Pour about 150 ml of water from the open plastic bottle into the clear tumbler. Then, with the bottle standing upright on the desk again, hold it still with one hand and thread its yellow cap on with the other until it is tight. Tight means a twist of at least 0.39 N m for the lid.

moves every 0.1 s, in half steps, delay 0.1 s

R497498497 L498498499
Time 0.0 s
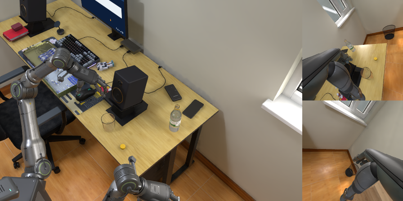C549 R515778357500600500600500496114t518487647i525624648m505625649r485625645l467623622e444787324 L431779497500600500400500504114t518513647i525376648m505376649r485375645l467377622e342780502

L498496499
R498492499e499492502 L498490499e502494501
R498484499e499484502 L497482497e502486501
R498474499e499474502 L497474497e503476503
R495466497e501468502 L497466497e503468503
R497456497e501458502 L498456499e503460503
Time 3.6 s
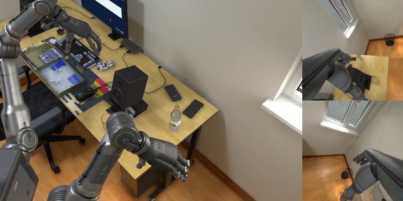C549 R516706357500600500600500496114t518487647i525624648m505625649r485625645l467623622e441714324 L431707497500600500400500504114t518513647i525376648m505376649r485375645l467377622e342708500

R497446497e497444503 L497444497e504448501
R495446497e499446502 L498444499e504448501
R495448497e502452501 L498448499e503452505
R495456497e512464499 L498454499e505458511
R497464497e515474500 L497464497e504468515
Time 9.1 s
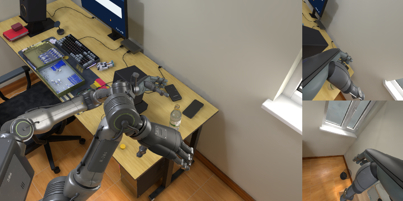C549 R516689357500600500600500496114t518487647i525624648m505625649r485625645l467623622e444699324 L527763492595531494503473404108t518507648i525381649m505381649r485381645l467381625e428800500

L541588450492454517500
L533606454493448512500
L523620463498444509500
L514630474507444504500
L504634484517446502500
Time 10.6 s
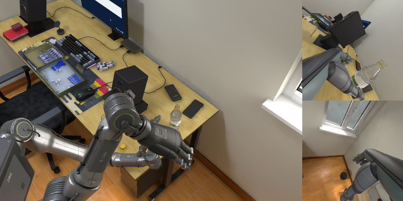C549 R516689357500600500600500496114t518487647i525624648m505625649r485625645l467623622e443699324 L532828484571517569570500428108t518507648i525381649m505381649r485381645l467381625e433841437

hold
hold
hold
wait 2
L495494497
L495492497
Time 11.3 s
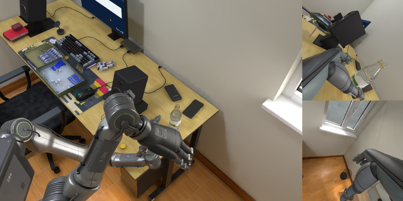C549 R516689357500600500600500496114t518487647i525624648m505625649r485625645l467623622e443699324 L532828484571518568569500428108t518507648i525381649m505381649r485381645l467381625e433842437

hold
hold
hold
L515496517t500499500i500503500m500502500r500502500
L533494533t500495500i500506500m500506500r500506500l500502501
L551494551t500492500i500509500m500509500r500509500l500505502
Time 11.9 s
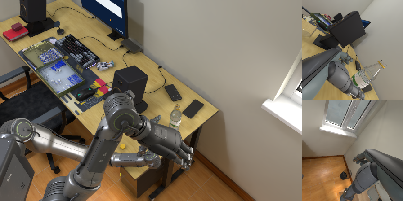C549 R516689357500600500600500496114t518487647i525624648m505625649r485625645l467623622e443699324 L532827484571518568569500428107t518507648i525382649m505381649r485381645l467381625e433841438

L556494555500498500500t500490499i500505500m500505500r500505500l500507503
L553494552t500497499i500505500m500505500r500505500l500506503
L543492544t500497500i500504500m500504500r500504500l500504502
L526494526t500497500i500503500m500502500
Lt500489501i500505501m500502500
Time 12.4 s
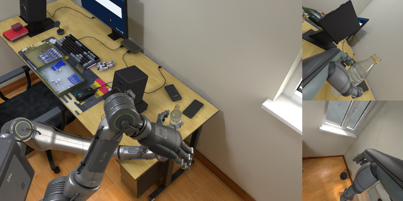C549 R516690357500600500600500496114t518487647i525624648m505625649r485625645l467623622e444699324 L544827496571517569570500428088t518498648i525392649m505391649r485391645l467389628e443830443

Lt500498500i500501500m500501500
Lt500502500i500499500
hold
Li500499500
hold
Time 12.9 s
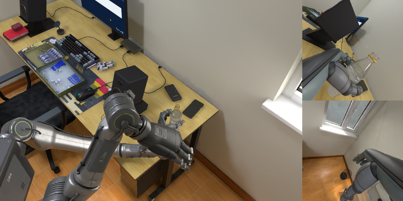C549 R516689357500600500600500496114t518487647i525624648m505625649r485625645l467623622e444699324 L546826497571517569570500428084t518495648i525393649m505393649r485392645l467390629e444828444

L499498498
hold
L499496496
hold
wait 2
Lt500499500i500501500m500502500r500502500l500502501
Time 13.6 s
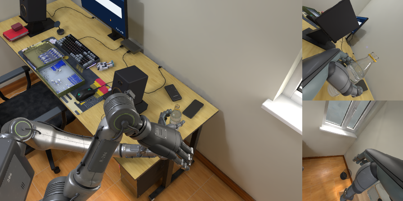C549 R516689357500600500600500496114t518487647i525624648m505625649r485625645l467623622e444699324 L546827497571517569570500428084t518495648i525393649m505393649r485392645l467390629e444828443

Lt500496500i500504500m500505500r500505500l500505501
Li500504500m500505500r500505500
Lt500496500i500505500m500505500r500505500l500505500
Lt500496500i500505500m500505500r500505500l500505500
Lt500496500i500505500m500505500r500505500l500505500
Lt500496500i500505500m500505500r500505500l500506500
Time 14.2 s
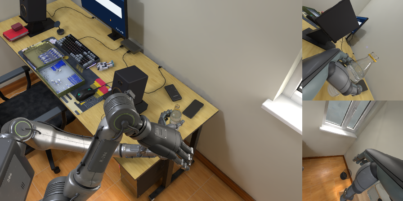C549 R516689357500600500600500496114t518487647i525624648m505625649r485625645l467623622e444699324 L546827497571517569570500428073t518491648i525399649m505400649r485399645l467398630e444828443

Lt500496500i500505500m500505500r500505500l500505500
Lt500496500i500505500m500505500r500505500l500505500
Lt500496500i500505500m500505500r500505500l500506500
Lt500496500i500505500m500505500r499500500l500506500
Lt500496500i500505500m500499500r500499500l500505500
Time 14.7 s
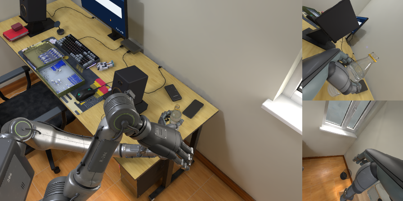C549 R516689357500600500600500496114t518487647i525624648m505625649r485625645l467623622e444699324 L546827497571517569570500428060t518485648i525407649m505407649r485406645l467407630e444828443

Lt500499500i500501500m500501500r500501500
Lt501485498i500507499m500504499l500501500
Lt502471494i500515497m500509498r500504500
Lt503461490i500521495m500511497r500505499
Lm500511497r500506499
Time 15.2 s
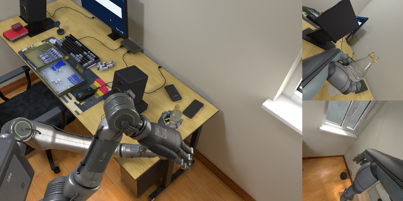C549 R516689357500600500600500496114t518487647i525624648m505625649r485625645l467623622e444699324 L546827497571518569570500428054t519481648i525409649m505408649r485407645l467411630e444828443

Lt502463490i499523495m500514497r500506499l500503500
Li499523495
Lr501506499
Lr501506499
L496496499
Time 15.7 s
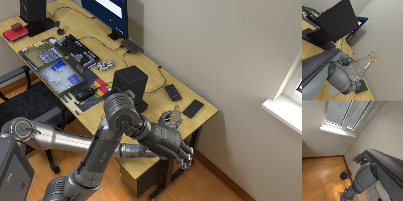C549 R516689357500600500600500496114t518487647i525624648m505625649r485625645l467623622e444699324 L546827497571517569570500428051t519479647i525411649m505410649r485408645l467413630e444828443

hold
hold
hold
L493470496501498502500
L484444494503494505500
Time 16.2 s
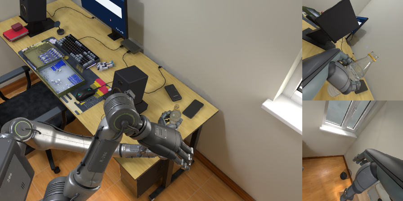C549 R516689357500600500600500496114t518487647i525624648m505625649r485625645l467623622e444699324 L546827497571517569570500428051t519479648i525411649m505410649r485409644l467413630e444828444

L459416486506486513500
L432404479510480520500
L406408473511480526500
L393420472512482528500
L383434473510486528500
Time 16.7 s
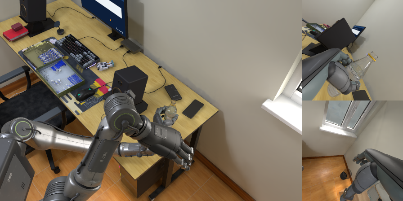C549 R516689357500600500600500496114t518487647i525624648m505625649r485625645l467623622e444699324 L536812495562522576575511435051t519479648i525411649m505410649r485409644l467413630e443829444

L377446473510490528500
L373454474510492528500
L371460474510494528500
L370464477510494530500
L368470479510494530500
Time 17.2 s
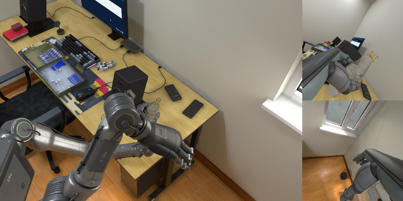C549 R516689357500600500600500496114t518487647i525624648m505625649r485625645l467623622e443699324 L509801489551530581574532441050t519479648i525411649m505410649r485409644l467413630e432841444

L367476482511494532500
L366482486511494532500
L365490490511494532500
L364496495511492532500
L365504499511490532500t501463490l501502500
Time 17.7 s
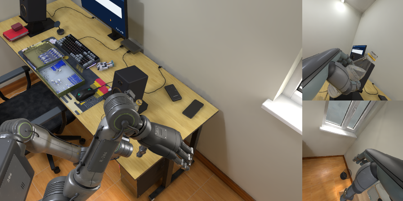C549 R516689357500600500600500496114t518487647i525624648m505625649r485625645l467623622e443699324 L480797486541535584566553446050t519479648i525411649m505410649r485409644l467414630e417853443

L369512504509490533500
L370524510508488531500
L374536515508486529500
L379550520507484527500
L386558524505484526500
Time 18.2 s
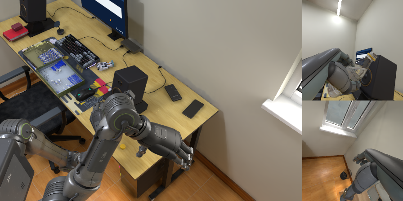C549 R516689357500600500600500496114t518487647i525624648m505625649r485625645l467623622e443699324 L451801488526538588555570454050t519479648i525411649m505411649r485409644l468415630e395863442

L393570526504484522500t500462490l499501500
L399578527502484516500
L406586527501484512500
L416586526501484512500
L443572519500488516500
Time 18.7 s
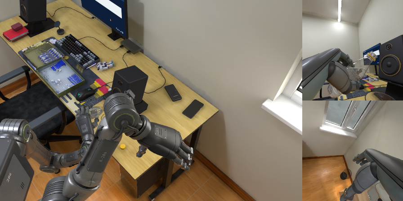C549 R516689357500600500600500496114t518487647i525624648m505625649r485625645l467623622e443699324 L427818495511539592549578461050t519479648i525411649m504411649r485409644l467415630e366869444

L470554510500492525500
L494532502499496529500
L503516497500498531500
L505506497501500527500
L503500497500500523500
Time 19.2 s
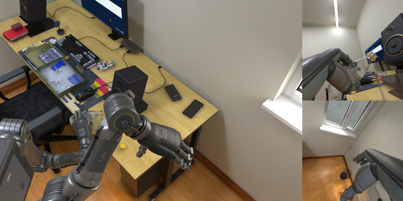C549 R516690357500600500600500496114t518487647i525624648m505625649r485625645l467623622e443699324 L420830497499538592537586465050t519479648i525411649m504411649r485410644l467415630e353869444

L502498499500500515500t503460489i500523495m501514497l501503500
hold
L499496498
hold
hold
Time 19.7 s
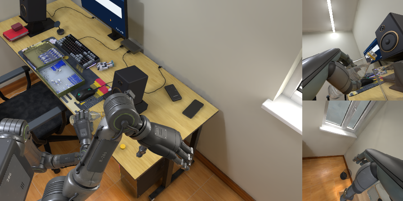C549 R516690357500600500600500496114t518487647i525624648m505625649r485625645l467623622e443699324 L421830498495538592528589465050t521480648i525412649m505412650r485411644l468417630e352869444

hold
hold
hold
L499498498
hold
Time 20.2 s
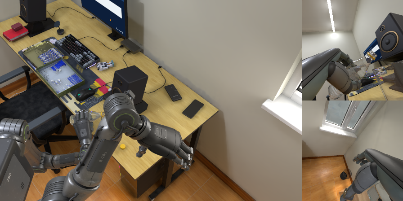C549 R516690357500600500600500496114t518487647i525624648m505625649r485625645l467623622e443699324 L421830498495538592528589465050t521480648i525412649m505412650r485411644l468417630e352869444

hold
hold
hold
hold
hold
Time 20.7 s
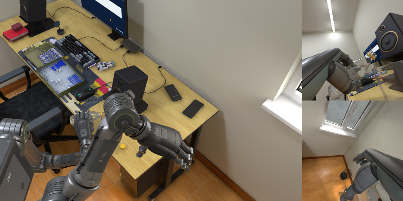C549 R516690357500600500600500496114t518487647i525624648m505625649r485625645l467623622e443699324 L421830498495538592528589465050t521480648i525412649m505412650r485411644l468417630e352869444

hold
hold
L497496497501500502500
L495496497502502506500
L491496496501502510500
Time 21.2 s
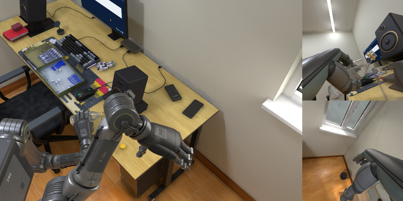C549 R516690357500600500600500496114t518487647i525624648m505625649r485625645l467623622e443699324 L421830498495538592528589465050t521480648i525412649m505412650r485411644l468417630e352869444

L491494498501502512500
L493492498500500515500
L495492497500500515500
L497490497502500514500
L498490499502500514500
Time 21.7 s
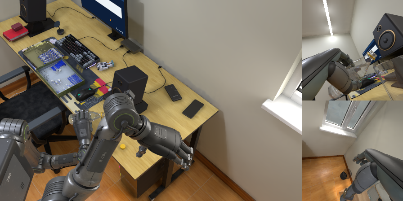C549 R516689357500600500600500496114t518487647i525624648m505625649r485625645l467623622e443699324 L420830497492537592520592465050t521480648i525412649m505412650r486411644l468417630e350869443

L498490499502500514500
L498490499499500513500
L497488497501500510500
L497488497501500510500
L499488498501502510500
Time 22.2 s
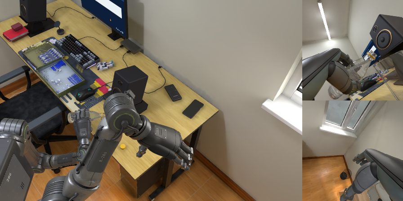C549 R516690357500600500600500496114t518487647i525624648m505625649r485625645l467623622e443699324 L419828497489536593511593465050t521480648i525412649m505412650r486411644l468417630e349869443

L498490499501500510500
L498490499500500508500
L498490499500500508500
hold
L499492496502500506500
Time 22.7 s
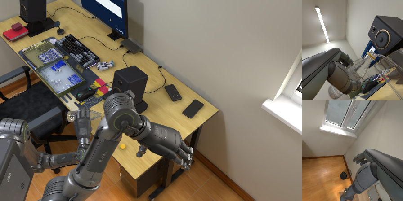C549 R516690357500600500600500496114t518487647i525624648m505625649r485625645l467623622e443699324 L419827498486535593505594466050t521480648i525412649m505412650r486411644l468417630e349869444

L499494496501500504500
L499494496501500504500
hold
hold
L498496499
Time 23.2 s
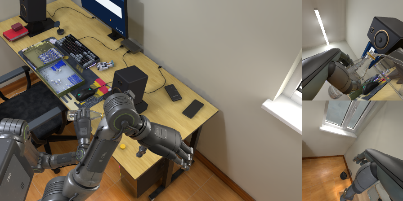C549 R516690357500600500600500496114t518487647i525624648m505625649r485625645l467623622e443699324 L419826497485534593502594466050t521480648i525412649m505412650r486411644l468417630e349869444

hold
hold
hold
hold
hold
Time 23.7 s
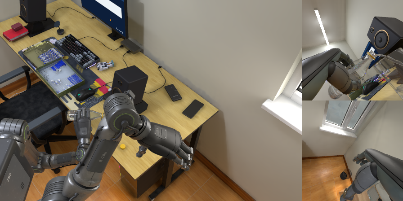C549 R516690357500600500600500496114t518487647i525624648m505625649r485625645l467623622e443699324 L419826497485534593502594466050t521480648i525412649m505412650r486411644l468417630e349869444

hold
hold
hold
hold
hold
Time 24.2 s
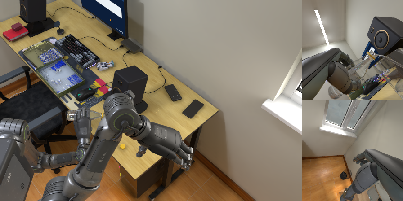C549 R516690357500600500600500496114t518487647i525624648m505625649r485625645l467623622e443699324 L419826497485534593502594466050t521480648i525412649m505412650r486411644l468417630e349869444

hold
hold
hold
hold
hold
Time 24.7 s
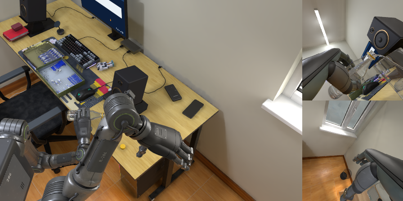C549 R516690357500600500600500496114t518487647i525624648m505625649r485625645l467623622e443699324 L419826497485534593502594466050t521480648i525412649m505412650r486411644l468417630e349869444

hold
hold
hold
hold
hold
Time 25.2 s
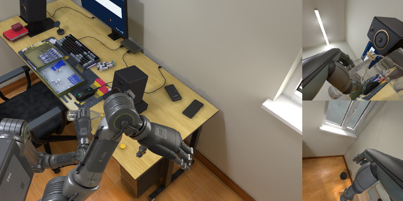C549 R516690357500600500600500496114t518487647i525624648m505625649r485625645l467623622e443699324 L419826497485534593502594466050t521480648i525412649m505412650r486411644l468417630e349869444

hold
hold
hold
hold
hold
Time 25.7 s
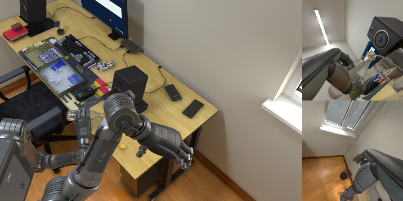C549 R516690357500600500600500496114t518487647i525624648m505625649r485625645l467623622e443699324 L419826497485534593502594466050t521480648i525412649m505412650r486411644l468417630e349869444

hold
hold
hold
hold
hold
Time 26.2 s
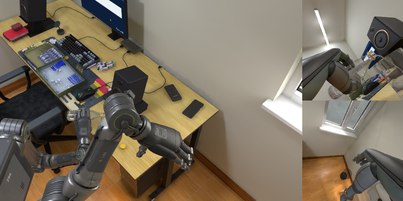C549 R516690357500600500600500496114t518487647i525624648m505625649r485625645l467623622e443699324 L419826497485534593502594466050t521480648i525412649m505412650r486411644l468417630e349869444

L498494499499500502500
L498494499499500504500
L499492498500500506500
hold
hold
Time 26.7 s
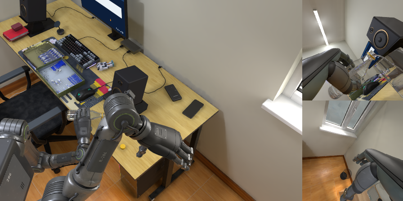C549 R516690357500600500600500496114t518487647i525624648m505625649r485625645l467623622e443699324 L419826498485534593500594466050t521480648i525412649m505412650r486411644l468417630e349869444

hold
L497496497
hold
hold
hold
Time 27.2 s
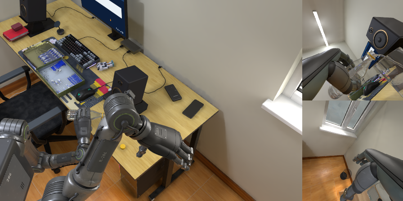C549 R516690357500600500600500496114t518487647i525624648m505625649r485625645l467623622e443699324 L419825497484534593499594466050t521480648i525412649m505412650r486411644l468417630e349869444

hold
hold
hold
hold
hold
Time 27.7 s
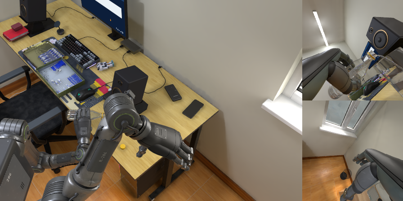C549 R516690357500600500600500496114t518487647i525624648m505625649r485625645l467623622e443699324 L419825497484534593499594466050t521480648i525412649m505412650r486411644l468417630e349869444

hold
hold
hold
hold
hold
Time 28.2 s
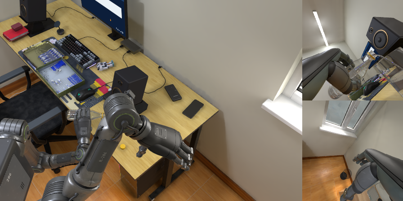C549 R516690357500600500600500496114t518487647i525624648m505625649r485625645l467623622e443699324 L419825497484534593499594466050t521480648i525412649m505412650r486411644l468417630e349869444

hold
hold
hold
hold
hold
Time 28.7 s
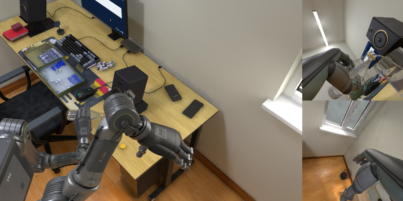C549 R516690357500600500600500496114t518487647i525624648m505625649r485625645l467623622e443699324 L419825497484534593499594466050t521480648i525412649m505412650r486411644l468417630e349869444

hold
hold
hold
hold
hold
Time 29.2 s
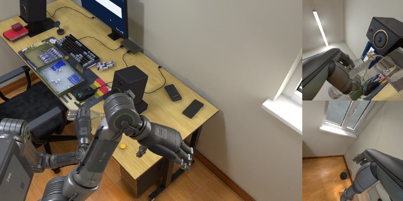C549 R516690357500600500600500496114t518487647i525624648m505625649r485625645l467623622e443699324 L419825497484534593499594466050t521480648i525412649m505412650r486411644l468417630e349869444

hold
hold
L498502499500500494500
L498506499501500487500
L498512499501500479500
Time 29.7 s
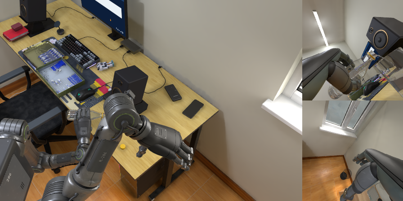C549 R516690357500600500600500496114t518487647i525624648m505625649r485625645l467623622e443699324 L419826497485534593500594466050t521480648i525412649m505412650r486411644l468417630e349869444

L499514498500500475500
L499514498499500473500
L499512498499500473500
L499508498498500476500
L499506498499500480500
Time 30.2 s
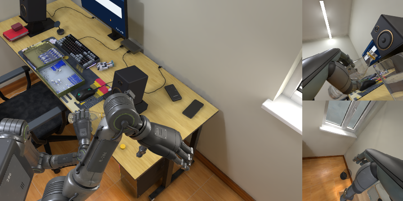C549 R516690357500600500600500496114t518487647i525624648m505625649r485625645l467623622e443699324 L420829498491536593517592466050t521480648i525412649m505412650r486411644l468417630e350869443

L499502498499500488500
hold
hold
hold
hold
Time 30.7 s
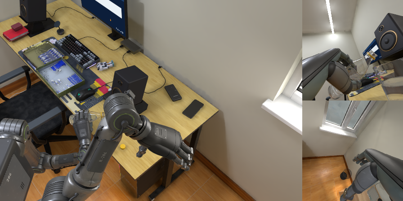C549 R516690357500600500600500496114t518487647i525624648m505625649r485625645l467623622e443699324 L420831498495538593525590465050t521480648i525412649m505412650r486411644l468417630e350869443

hold
L499496496499500498500
Rt500503501i500496501m500496500r500496500l500497501 L497496497500500492500
Rt500505501i500495501m500495500r500495500l500497502 L493494498500500484500
Ri500495500m500495500r500495500 L489490499499500473500
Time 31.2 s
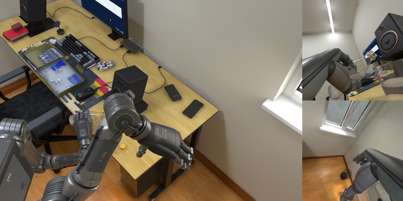C549 R516690357500600500600500496114t518488647i525623649m505624649r485624645l467622623e443699324 L420830497496538592527590465050t521480648i525412649m505412650r486411644l468417630e351869443

Rt500505500i500496500m500495500r500495500 L489482499500500467500
Rt500504501i500499500m500499500r500496500l500498501 L501462496500502469500
R498502499t500515502i500493501m500496500l500497502 L517442493500506475500
R503522510501494504500t500501500i500499500m500498500l501500500 L540420487499514482500
R510548522503486510500t500507501i500496501m500497500l500498501 L559410482498518486500
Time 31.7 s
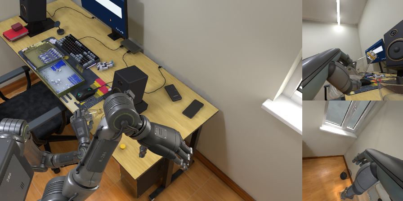C549 R516690357500600500600500496101t518498649i525616650m505618649r485617645l466619625e443699324 L421825497505538592545582463050t521480648i525412649m505412650r486411644l468417630e355869445

R519578539506478515500t500493498i500502499m500499500 L575408472498524486500
R524600550507472519500 L582412466499526482500
R523612554510470522500i500502499m500501500 L586422458498530478500
R517616556514470523500 L587430454495530474500
R512618555516472523500 L586442448492532471500
